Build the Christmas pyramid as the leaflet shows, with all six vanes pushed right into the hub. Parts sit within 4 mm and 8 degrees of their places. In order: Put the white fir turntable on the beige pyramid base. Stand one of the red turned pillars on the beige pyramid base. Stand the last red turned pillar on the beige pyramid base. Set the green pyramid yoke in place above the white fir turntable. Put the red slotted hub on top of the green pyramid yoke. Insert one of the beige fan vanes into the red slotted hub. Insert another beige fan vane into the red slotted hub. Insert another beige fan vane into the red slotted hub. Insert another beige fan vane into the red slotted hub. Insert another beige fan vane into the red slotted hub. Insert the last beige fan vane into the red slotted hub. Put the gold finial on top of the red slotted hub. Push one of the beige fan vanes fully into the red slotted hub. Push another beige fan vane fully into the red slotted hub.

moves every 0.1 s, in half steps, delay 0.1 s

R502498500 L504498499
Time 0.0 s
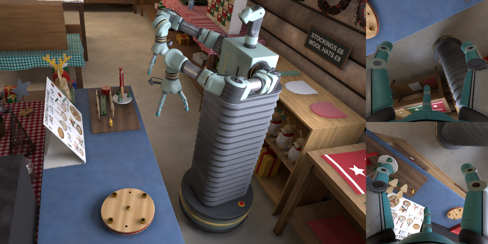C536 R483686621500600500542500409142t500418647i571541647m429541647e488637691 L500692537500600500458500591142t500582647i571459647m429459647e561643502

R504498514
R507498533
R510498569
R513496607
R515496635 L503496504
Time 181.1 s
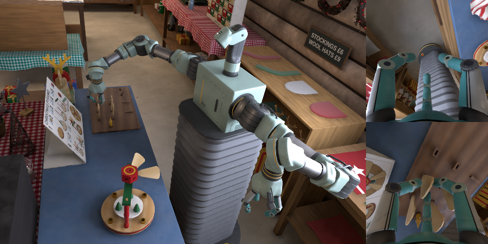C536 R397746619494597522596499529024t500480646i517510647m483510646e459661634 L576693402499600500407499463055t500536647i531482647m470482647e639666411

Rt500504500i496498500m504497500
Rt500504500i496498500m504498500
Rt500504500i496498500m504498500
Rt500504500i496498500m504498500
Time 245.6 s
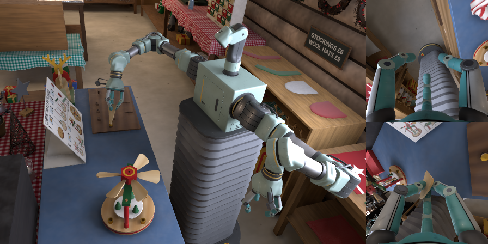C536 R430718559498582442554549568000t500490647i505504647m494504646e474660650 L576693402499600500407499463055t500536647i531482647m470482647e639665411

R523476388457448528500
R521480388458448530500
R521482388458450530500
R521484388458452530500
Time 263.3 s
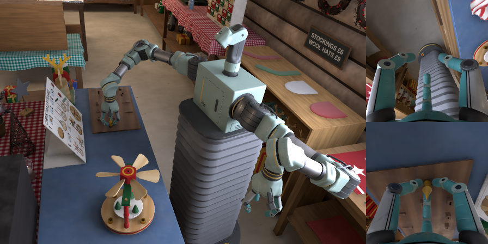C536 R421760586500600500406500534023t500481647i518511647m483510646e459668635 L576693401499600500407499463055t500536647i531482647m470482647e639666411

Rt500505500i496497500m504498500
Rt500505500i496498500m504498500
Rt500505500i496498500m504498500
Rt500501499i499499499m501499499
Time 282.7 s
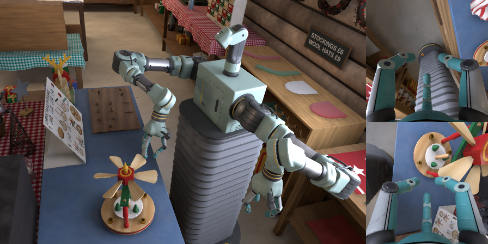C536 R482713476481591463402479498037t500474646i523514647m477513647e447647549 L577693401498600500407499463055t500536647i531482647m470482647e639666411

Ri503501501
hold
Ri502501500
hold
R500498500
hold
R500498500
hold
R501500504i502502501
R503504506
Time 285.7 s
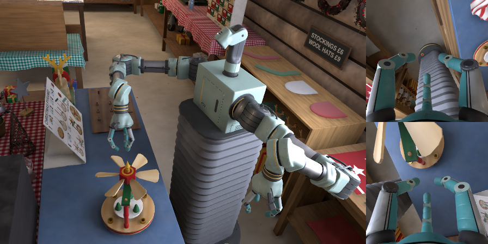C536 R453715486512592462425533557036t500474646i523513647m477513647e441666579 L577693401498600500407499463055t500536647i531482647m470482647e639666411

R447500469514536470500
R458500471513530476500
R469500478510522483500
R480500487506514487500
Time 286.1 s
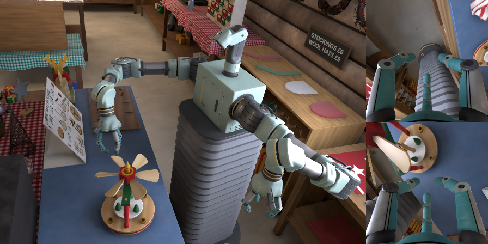C536 R445716481521592466444540573036t500474646i523513647m477513647e441666572 L577693401499600500407499463055t500536647i531482647m470482647e639666411

R489498495503508494500
hold
hold
hold
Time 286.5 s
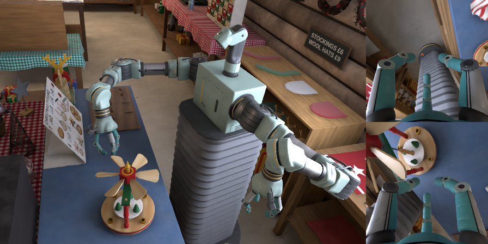C536 R443716479523591467449541576036t500474646i523513647m477513647e441666569 L577693401499600500407499463055t500536647i531482647m470482647e639666411

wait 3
R504498497
R507498491
R510496485
R512496482
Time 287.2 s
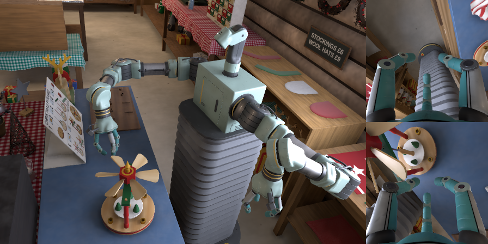C536 R443716479523591467449540576036t500474646i523513647m477513647e441666568 L577693401499600500407499463055t500536647i531482647m470482647e639666411

R512496484
R511494488
R509494491
R507492493
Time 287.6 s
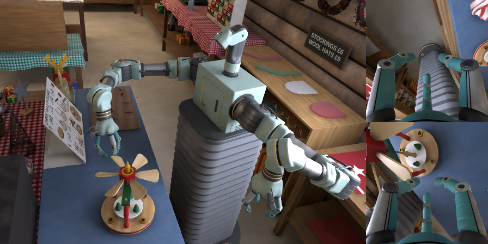C536 R445716476523592467449540576036t500474646i523513647m477513647e442666565 L577693401499600500407499463055t500536647i531482647m470482647e639666411

R507490495
R506488497
R506486497
R506486497
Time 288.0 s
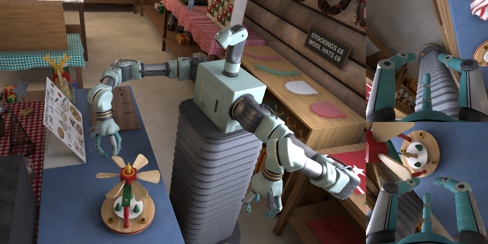C536 R445715474523591467449540576036t500475646i523513647m477513647e442665564 L577693401499600500407499463055t500536647i531482647m470482647e639666411

R506486497t500499501
R504488499
Rt500498501
R502494502
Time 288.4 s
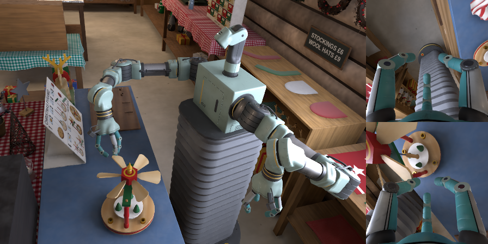C536 R446713474523591467449540576035t500476646i523513647m477513647e442664563 L576693401499600500407499463055t500536647i531482647m470482647e639666411

Rt500497501
hold
Rt500496501
Rt500496500
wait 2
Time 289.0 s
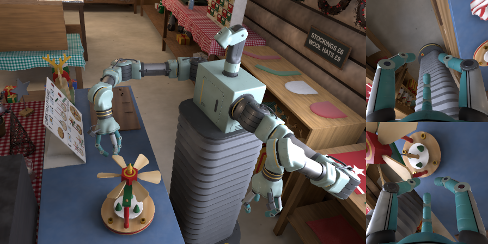C536 R446712474523591466449540576035t500475646i523513647m477513647e442664563 L576693401499600500407499463055t500536647i531482647m470482647e639666411

Rt500496501
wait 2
Rt500495502
hold
R502500502
R502502502
R501504504
R499506508
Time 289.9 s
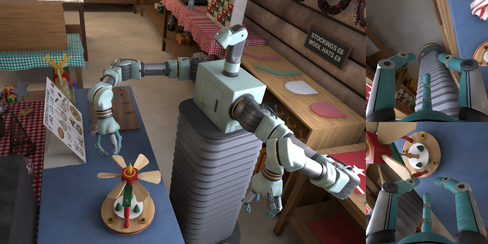C536 R446712474523591466449541576036t500474646i523513647m477513647e442664563 L576693401499600500407499463055t500536647i531482647m470482647e639666411

R497508510
R496510513
R494508513
R492506517
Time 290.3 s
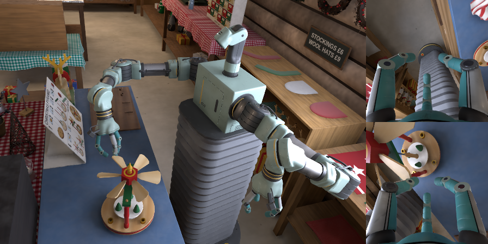C536 R446714474523591466449541576038t500472647i523513647m477513647e442665564 L577693401498600500407499463055t500536647i531482647m470482647e639666411

R489494522t500501500
R485478526t500503499
R487448524
R492422517t500502499
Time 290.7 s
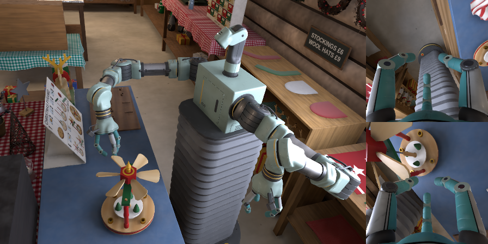C536 R444714477523591467449540576038t500472647i523513647m477513647e442665567 L577693401499600500407499463055t500536647i531482647m470482647e639666411

R497404510
R501402506t500501500
R501416504
R503436504
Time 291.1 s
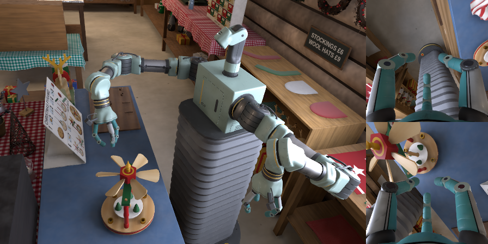C536 R443702479523591466449540576037t500473647i523513647m477513647e442657568 L577693401498600500407499463055t500536647i531482647m470482647e639666411

R501462504
R501480504
hold
hold
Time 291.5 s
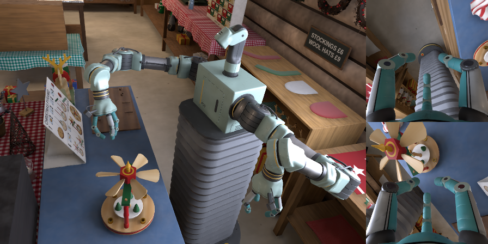C536 R443694479523591467449540576036t500474647i523513647m477513647e442652567 L577693401499600500407499463055t500536647i531482647m470482647e639666411

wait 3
R506480499498502502500t500492500i507504500m493504500
R515462494497504506500t500483500i514508500m486508500
R539440474495512519500t500476500i521512500m479512500
R564430453492518529500t500474500i523513500m477513500
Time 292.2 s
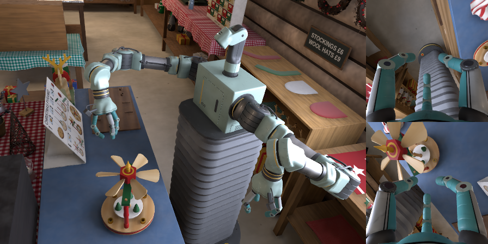C536 R443692478522591466450540576050t500466647i528516647m472517647e442651567 L576693401499600500407499463055t500536647i531482647m470482647e639666411

R588426435489526540500t500474500i524514500m476514500e519446449
R601428426486530544500t500472499i524514499m475514499
R604430421484532549500t500478500i522513499m478513499
R604434421482532547500t500487500
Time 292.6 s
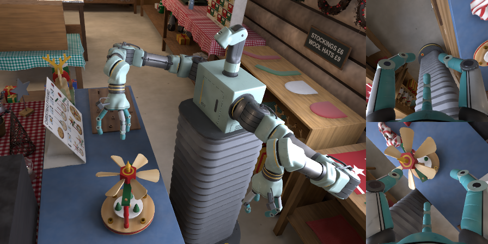C536 R453681469501592461452535580116t500433647i557533647m443533648e445643561 L577693401499600500407499463055t500536647i531482647m470482647e639666411

R595440428484528543500t500493500
R584446438485524538500t500496499
R564458453488518528500t500499499
R546468467493512519500
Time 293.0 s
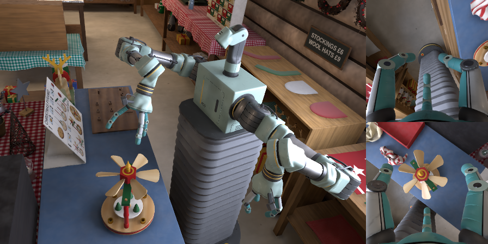C536 R468672457472585456457530585142t500418647i571541646m429541646e453630546 L577693401499600501407499463055t500536647i531482647m470482647e639666411

R526480484
R511488494499504504500
hold
R501498504
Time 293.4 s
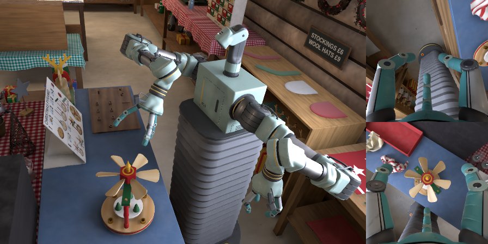C536 R473668452463581455459529586142t500418646i571541646m429541646e459624539 L577693401498600500407499463055t500536647i531482647m470482647e639666411

hold
R503498504
hold
hold
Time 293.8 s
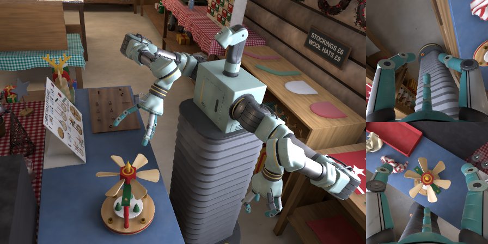C536 R473668452462581455460529587142t500418646i571541646m429541646e459624539 L576693401499600500407499463055t500536647i531482647m470482647e639666411

hold
hold
hold
hold
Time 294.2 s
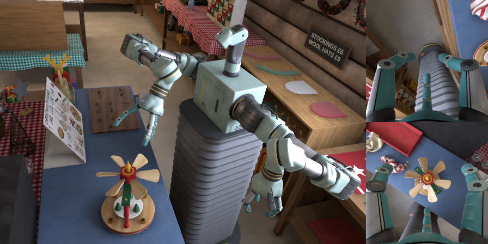C536 R473668452462581455460529587142t500418646i571541646m429541646e459624539 L577693401498600500407499463055t500536647i531482647m470482647e639666411

done
